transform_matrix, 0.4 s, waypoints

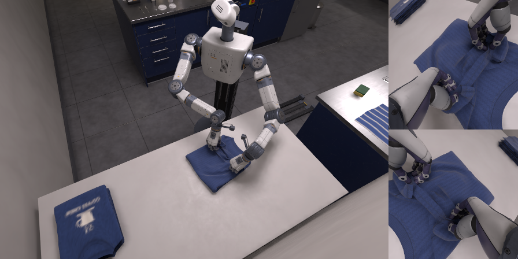R 499 189 37, -28 21 -94, 95 -9 -30, 6, tips 16 40 121, 21 60 124, 4 63 124, -13 61 121, -28 63 109. L 563 344 34, -31 11 -94, -67 68 30, 7, tips 16 -40 121, 21 -59 124, 4 -63 124, -12 -61 122, -28 -63 110. Base. Camera 1190 385 1183, -52 -28 -81, -47 88 0
right matrix: 0.151 0.948 -0.279 0.499 0.974 -0.093 0.208 0.189 0.172 -0.303 -0.937 0.037; gripper: 0.006; thumb: 0.016 0.040 0.121; index: 0.021 0.060 0.124; middle: 0.004 0.063 0.124; ring: -0.013 0.061 0.121; little: -0.028 0.063 0.109
left matrix: -0.671 -0.673 -0.310 0.563 -0.728 0.677 0.108 0.344 0.137 0.298 -0.945 0.034; gripper: 0.007; thumb: 0.016 -0.040 0.121; index: 0.021 -0.059 0.124; middle: 0.004 -0.063 0.124; ring: -0.012 -0.061 0.122; little: -0.028 -0.063 0.110
base: 0.000 0.000 0.000

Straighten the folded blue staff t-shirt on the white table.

right matrix: 0.151 0.948 -0.280 0.496 0.974 -0.093 0.208 0.190 0.171 -0.304 -0.937 0.037; gripper: 0.000; thumb: 0.016 0.045 0.120; index: 0.021 0.056 0.123; middle: 0.004 0.060 0.124; ring: -0.013 0.058 0.121; little: -0.028 0.060 0.109
left matrix: -0.671 -0.673 -0.311 0.562 -0.728 0.677 0.108 0.345 0.138 0.299 -0.944 0.035; gripper: 0.000; thumb: 0.016 -0.044 0.120; index: 0.021 -0.055 0.123; middle: 0.004 -0.060 0.124; ring: -0.012 -0.057 0.122; little: -0.028 -0.059 0.110
